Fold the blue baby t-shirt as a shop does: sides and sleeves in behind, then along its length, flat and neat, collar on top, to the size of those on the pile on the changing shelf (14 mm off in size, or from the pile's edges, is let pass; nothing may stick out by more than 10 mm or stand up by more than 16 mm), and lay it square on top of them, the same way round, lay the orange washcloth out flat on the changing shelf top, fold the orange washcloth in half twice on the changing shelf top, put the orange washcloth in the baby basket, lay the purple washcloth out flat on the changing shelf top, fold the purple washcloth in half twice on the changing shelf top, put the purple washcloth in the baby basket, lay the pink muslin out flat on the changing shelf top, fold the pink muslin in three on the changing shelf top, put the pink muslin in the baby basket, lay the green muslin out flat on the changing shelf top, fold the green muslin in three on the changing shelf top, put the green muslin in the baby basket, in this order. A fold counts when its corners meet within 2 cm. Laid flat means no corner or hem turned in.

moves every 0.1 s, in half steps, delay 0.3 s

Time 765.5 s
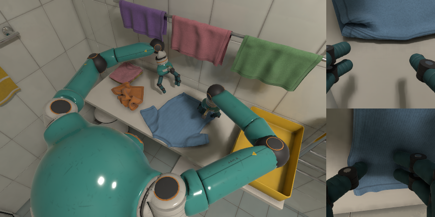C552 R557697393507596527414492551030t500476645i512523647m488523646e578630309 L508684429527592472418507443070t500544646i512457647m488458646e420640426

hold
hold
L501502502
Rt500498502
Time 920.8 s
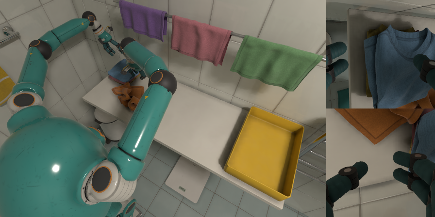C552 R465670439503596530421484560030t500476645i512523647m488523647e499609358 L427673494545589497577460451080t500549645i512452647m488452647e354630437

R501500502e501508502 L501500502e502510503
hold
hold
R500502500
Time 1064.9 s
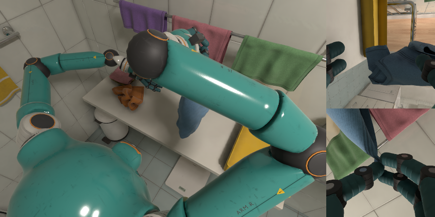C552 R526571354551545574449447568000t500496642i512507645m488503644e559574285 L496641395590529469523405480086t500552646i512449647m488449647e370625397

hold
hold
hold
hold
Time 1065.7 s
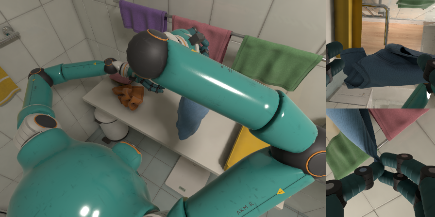C552 R526571354551545574449447568000t500496642i512507645m488503644e559574285 L497637393595509469508400497089t500554646i512448647m488447647e368636395

hold
L503498498512504493500t500498500m500501500
L508496497526506487500t500497500i500503500m500503500e510518503
L510496497532508485500t500494500i500502500e512520503
L509494495533508484500t500497500i500502500m500503500
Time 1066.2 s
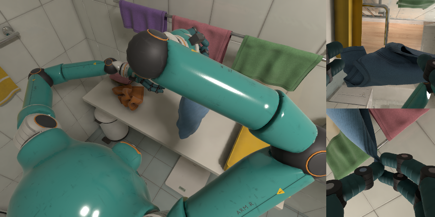C552 R526571354551545574449447568000t500496642i512507645m488503644e559574285 L497637393595509469508400497089t500554646i512448647m488447647e368636395

L509494495533508484500i500502500
L511496494533508484500t500494500i500506500m500506500
L511496494533506484500t500502500i500500499m500501500
L509496495532506485500t500496500i500504500m500505500
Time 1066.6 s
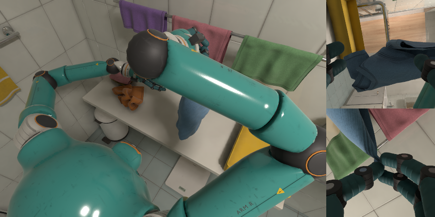C552 R526571354551545574449447567000t500496642i512507645m488503644e559574285 L499636392594505465495404473082t500549646i512449647m488450647e372642396

L509494495532508485500t500501500i500502500m500501500
L511494494532508485500t500498500i500504500m500503500
L511494494533508484500t500493500i500507500m500507500
L511494494532508482500t500497500i500504500m500503500
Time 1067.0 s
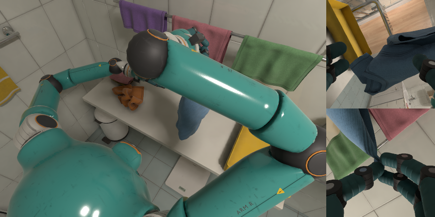C552 R526571354551545574449447568000t500496642i512507645m488503644e559574285 L501635391593503462484413454078t500548646i512452646m488454647e374646396

L511494494530508483500m500502500
L511494494532508485500t500495500i500506500m500505500
L512492493533506484500t500498500i500502500m500502500
L512494493532506485500t500494499i500505499m500505499
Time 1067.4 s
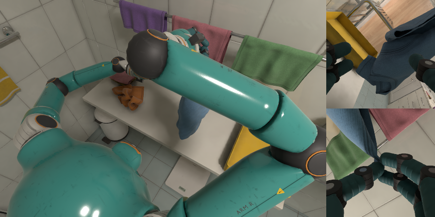C552 R526571354551545574449447568000t500496642i512507645m488503644e559574285 L503634390590501457469432434067t500543646i512458647m488459647e381652396

L511494494532508485500t500499500i500501500m500501500e521502504
L511492494530508486500t500498500i500502500m500502500e521502504
L512494493527506486500t500497500i500503500m500503500e522504503
L512494493527506486500i500503500m500503500e522506503
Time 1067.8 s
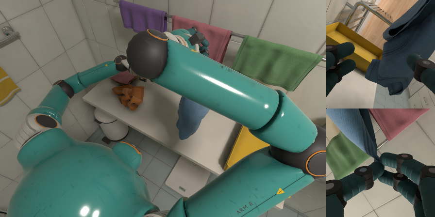C552 R526571354551545574449447568000t500496642i512507645m488503644e559574285 L506632388588501452459453422059t500539645i512463646m488463646e385654397

L512492493530506486500t500495499i500504500m500504500
L512492493528506488500t500497500
L511492491527506486500t500497500
L512492493529506485500t500492499i500506499m500506499
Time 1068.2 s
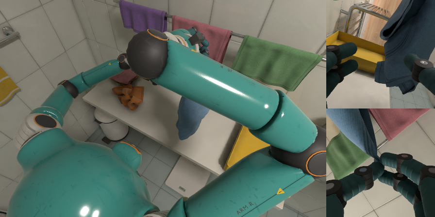C552 R526571354551545574449447568000t500496642i512507645m488503644e559575285 L508631386586503449451476416054t500536645i512465646m488465646e390655397

L512492493528508488500t500498500i500502500m500502500
L512492493528508488500t500494499i500506499m500505499
L514492492529506485500t500500501i500500501m500500501
L512492493527506486500t500494499i500504500m500504500
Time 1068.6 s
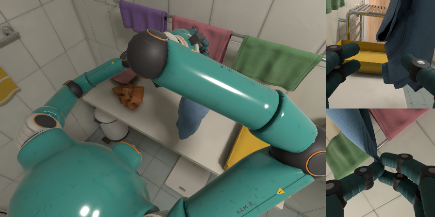C552 R526571354551545574449447568000t500496642i512507645m488503644e559574285 L510629385584504446446497416046t500531645i512468646m488468646e394655397

L506494495517504492500t500501501i500500501m500501501
L502498499
hold
L500500500
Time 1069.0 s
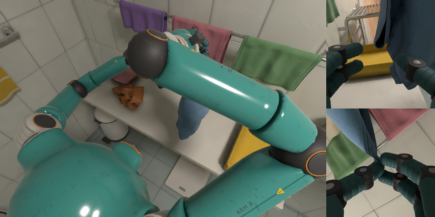C552 R526571354551545574449447568000t500496642i512507645m488503644e559574285 L513627383582508443442522421037t500526645i512472646m488472646e400655398

L502500499t500501500
L513500490
L522502483i500501500
L528502480
L529500479
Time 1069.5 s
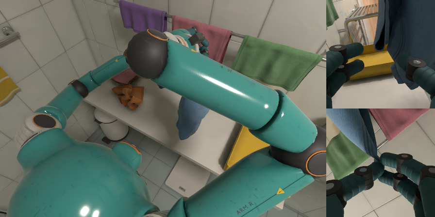C552 R526571354551545574449447568000t500496642i512507645m488503644e559574285 L513628383582508443443522421040t500529646i512472647m488472647e400655398

L528500480t500499500
L527502479i500501500m500501500
L528502478
L526500482
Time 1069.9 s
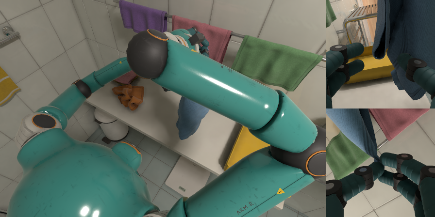C552 R526571354551545574449447568000t500496642i512507645m488503644e559574285 L519628379581508443442522421040t500529646i512472647m488472647e404655398

L517502489
hold
hold
hold
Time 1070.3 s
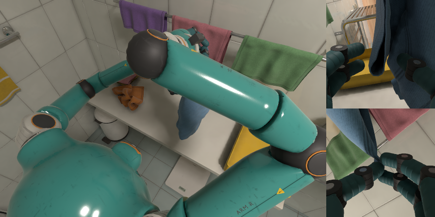C552 R526571354551545574449447568000t500496642i512507645m488503644e559574285 L524628374581508443442522421038t500528646i512473647m488473647e409655398

hold
hold
L498498501
hold
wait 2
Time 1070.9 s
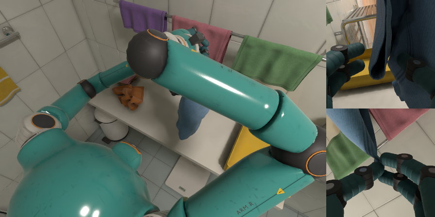C552 R526571354551545574449447568000t500496642i512507645m488503644e559574285 L525628374582508443443522421038t500528646i512473647m488473647e409655398

Lt500498500i500502500m500502500
Lt500493498i500506498m500506498
Lt500497499i500502499m500502499
Lt500492498i500506499m500506499
Lt500502501i500499501m500498501
Lt500497500i500502500m500502500
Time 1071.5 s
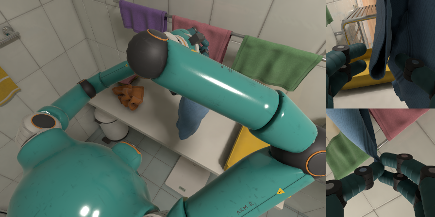C552 R526571354551545574449447568000t500496642i512507645m488503644e559574285 L525628374582508443442522421031t500524645i512476646m488476646e409655398

Lt500500502i500501501m500501501
Lt500496499i500503499m500503499
Lt500500501i500501501m500501501
hold
Lt500501500i500499500m500499500
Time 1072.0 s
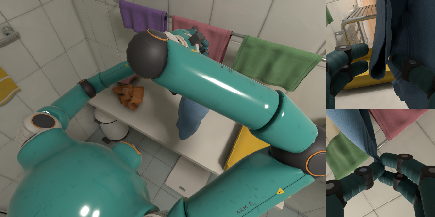C552 R526571354551545574449447568000t500496642i512507645m488503644e559574285 L525628374582508443442522421025t500521645i512479646m488479646e409655398

Lt500494499i500504499m500504499
Lt500497500i500503500m500504500
Lt500496499i500504499m500504499
Lt500501500i500501500m500501500
Lt500497499i500502499m500502499
Lt500494498i500504499m500504499
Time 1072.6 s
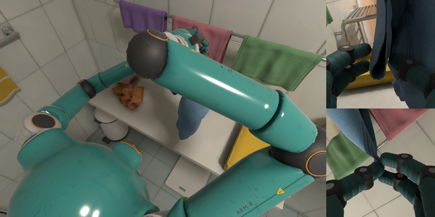C552 R526571354551545574449447568000t500496642i512507645m488503644e559574285 L525628374582508443442522421019t500518645i512482646m488481646e409655398

Lt500492498i500505499m500505499
Lt500490497i500508498m500508498
Lt500489496i500509497m500509497
Lt500491496i500509497m500508497
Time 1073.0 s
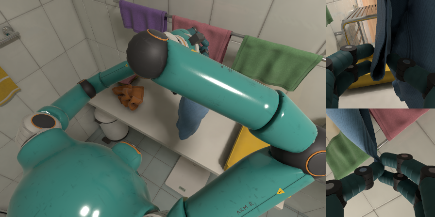C552 R526571354551545574449447568000t500496642i512507645m488503644e559574285 L525628374582508443442522421010t500512643i512486645m488486645e409655398

Lt500493497m500506498
Li500506499m500506499
hold
Lt500493497i500506498m500506498
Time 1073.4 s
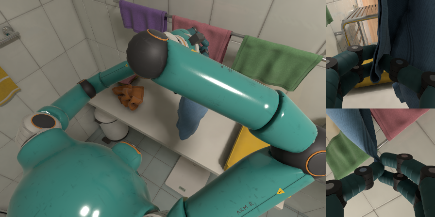C552 R526571354551545574449447568000t500496642i512507645m488503644e559574285 L525628374582508443442522421000t500505641i512492644m488492643e409655398

Lt500492497i500507498m500506498
hold
Li500507497
Lt500491496i500508497m500507497
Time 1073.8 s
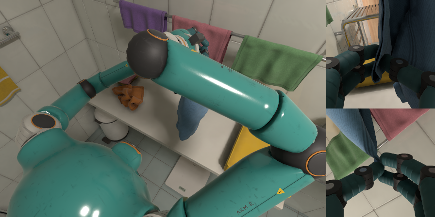C552 R526571354551545574449447568000t500496642i512507645m488503644e559574285 L525628374582508443442522421000t500505642i512493644m488493644e409655398

Lm500508497
hold
Lt500491496
hold
R503502498499496498500e507500487 L491498502500496503500
R510508490496488498500e515500465 L472496507500488510500t500490495i500509496
R513512484495482497500e525502444 L459494510500482513500e434458517
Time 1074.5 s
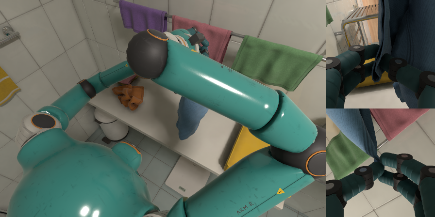C552 R526571354551545574449447568000t500496642i512507645m488503644e559574285 L525628374582508443442522421000t500505642i512493645m488493645e409655398

R513514482493482495500e525502439 L455492508498480514500
R513514484493482495500e523506446 L457490506498480514500
R513516487492480496500 L457488506498482514500
R514520489492480496500 L458488508498482514500
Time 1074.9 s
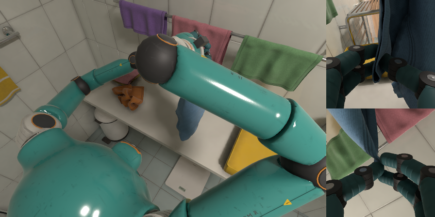C552 R528573352545546577442450564000t500496642i512508645m488503644e564575275 L519627376586514451449518416000t500505643i512492645m488493645e397647401

R514518489493480498500 L459486507500482516500
R513520487493482498500 L460486504500482516500
R511522488493482495500 L460484504498482514500
R511524491493482495500 L461482506498480514500
